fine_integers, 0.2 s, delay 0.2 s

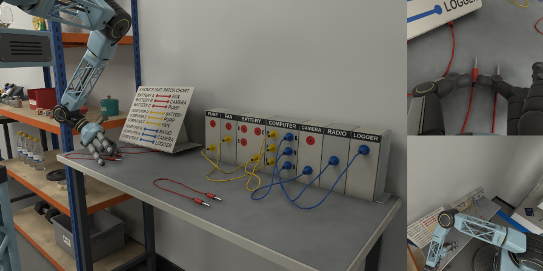R 648 51 12, 10 -77 -63, -95 -27 17, 6, tips 0 -17 158, 30 115 165, 0 13 160, -30 114 166. Base. Camera -469 -713 412, 92 31 -24, 32 -95 -1
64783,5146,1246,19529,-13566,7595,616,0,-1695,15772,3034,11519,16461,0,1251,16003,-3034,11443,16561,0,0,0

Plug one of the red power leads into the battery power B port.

64704,5879,3734,19518,-13553,7593,0,0,-539,15149,3034,10254,17308,0,-714,14845,-3034,10226,17355,4,0,4
